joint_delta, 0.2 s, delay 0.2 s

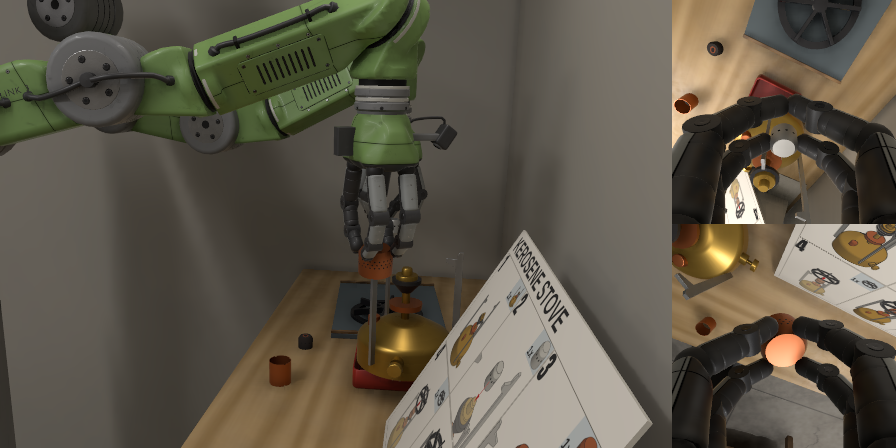R joints -6 20 73 18 124 143 -165, 603 -142 247, 0 0 -100, 42 -91 0, 10, tips 19 -11 145, 18 14 146, -18 17 146, -18 -17 146. L joints -7 27 41 50 106 163 -41, 611 134 218, -1 1 -100, 90 43 0, 0, tips 19 8 143, 18 -4 141, -18 -17 146, -18 17 146. Torso joints 804. Base. Camera 622 -833 427, -9 97 -22, 99 10 2

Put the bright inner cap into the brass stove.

R500499501500500501499490t498515494i507466479m504461471r507539475 L421636346505559440604500t500497498i500505498m500517492r500482492
